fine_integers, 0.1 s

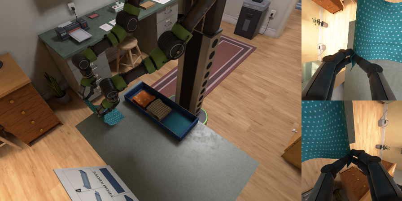R 705 -167 149, 58 10 -81, 81 2 58, 0, tips 0 -7 147, 12 5 147, -12 4 148. L 698 5 147, 56 -30 -77, -81 -3 -58, 0, tips 0 6 146, 12 -5 148, -12 -5 147. Base. Camera 848 657 950, -39 -51 -77, -74 67 -7
70466,-16743,14927,18466,19433,6988,0,0,-698,14676,1151,464,14748,-1152,415,14813,69837,511,14679,-18834,20260,-9415,0,0,623,14623,1152,-516,14793,-1151,-474,14737,0,0,0

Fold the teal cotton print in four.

71720,-16961,14627,18574,19540,6810,0,0,483,14145,1152,-424,14352,-1151,-573,14370,71187,311,14530,-18979,20360,-9287,56,0,-423,14086,1151,419,14335,-1151,350,14372,5,5,2
